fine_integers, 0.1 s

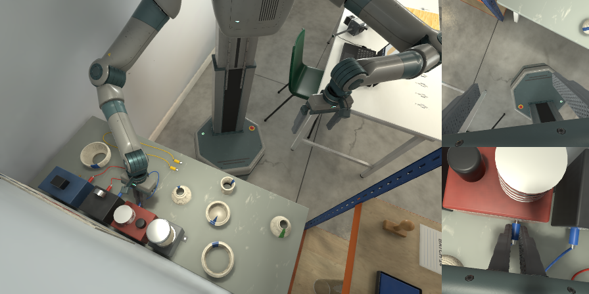R 595 -528 55, 27 -18 -95, -54 -84 0, 13. L 493 169 337, 0 0 -100, 0 -100 0, 128. Base. Camera 913 -267 1034, -48 11 -87, 15 99 4
59522,-52779,5493,28867,-8544,4771,1314,49267,16949,33684,-31412,10,21,12800,0,0,0

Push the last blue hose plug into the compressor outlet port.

60572,-53472,5613,28815,-8539,4914,10,49320,16922,33662,-31412,11,50,12800,8,-5,0
